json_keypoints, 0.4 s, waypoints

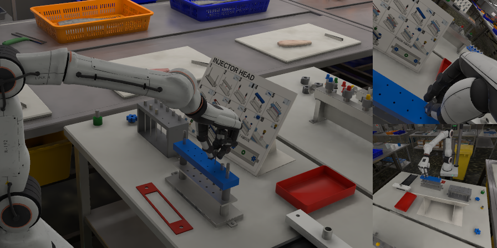R 577 -202 1030, 9 1 -100, 98 -18 9, 0, tips 21 54 176, 34 74 179, 9 75 177, -14 60 82, -31 59 74. Base. Camera -425 -1088 1811, 62 63 -46, 72 -69 4
{"arm": {"points": [565.7, -202.9, 1149.8, 567.2, -200.0, 1029.4, 586.8, -203.5, 1031.2], "thumb": [21.3, 53.9, 176.3], "index": [33.8, 73.6, 178.6], "middle": [8.6, 74.6, 177.3], "ring": [-13.9, 59.9, 81.6], "little": [-30.7, 58.7, 74.1]}, "base": [0.0, 0.0, 0.000]}

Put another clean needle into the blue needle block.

{"arm": {"points": [564.7, -202.4, 1129.8, 566.4, -199.4, 1009.5, 586.0, -203.0, 1011.3], "thumb": [22.4, 58.9, 175.5], "index": [32.7, 69.4, 177.1], "middle": [8.7, 71.9, 176.2], "ring": [-14.1, 60.1, 81.2], "little": [-30.3, 58.7, 74.1]}, "base": [0.0, -0.1, 0.000]}
